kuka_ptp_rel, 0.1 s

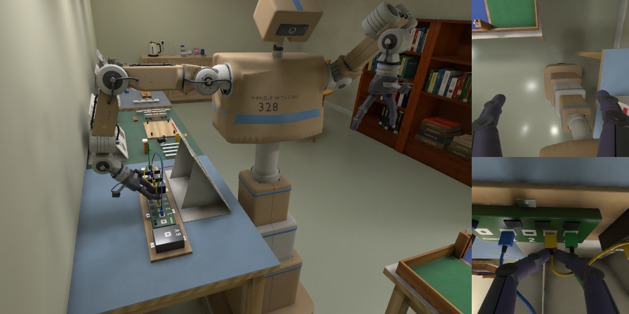R joints 9 98 -89 91 -13 52 -93, 46 -473 73, -2 70 -72, -100 -1 2, 2, tips 0 -8 145, 0 11 146. L joints 137 11 -111 86 -84 47 -111, 380 153 417, 0 0 -100, 0 -100 0, 126, tips 0 75 146, 0 -74 147. Torso joints 596. Base. Camera 1051 -572 705, -84 34 -43, 36 93 4

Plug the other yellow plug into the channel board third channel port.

R: PTP_REL {A1 -0.04, A2 -0.15, A3 -0.07, A4 -0.11, A5 0.13, A6 -0.02, A7 0.03}
R: GRIP(0.0)
L: PTP_REL {A1 0.00, A2 -0.08, A3 -0.01, A4 -0.07, A5 -0.01, A6 0.03, A7 -0.01}
